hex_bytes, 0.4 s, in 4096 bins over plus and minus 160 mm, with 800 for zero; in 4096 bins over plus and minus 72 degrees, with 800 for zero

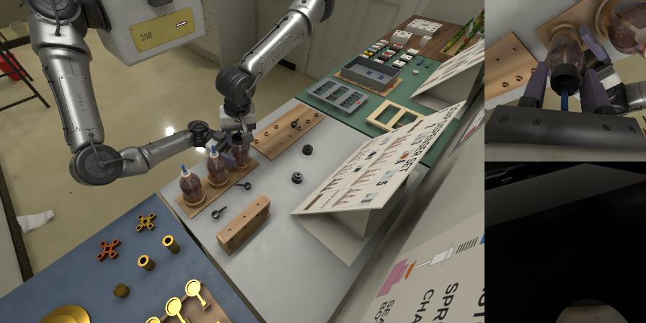R -27 540 470, 85 0 -53, 53 0 85, 74. L -25 468 469, 0 100 0, -100 0 -8, 45. Base. Camera 608, -3 78 63, 100 3 0

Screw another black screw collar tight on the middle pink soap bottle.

8057F76508008008003598057F16378008007E8851800800800
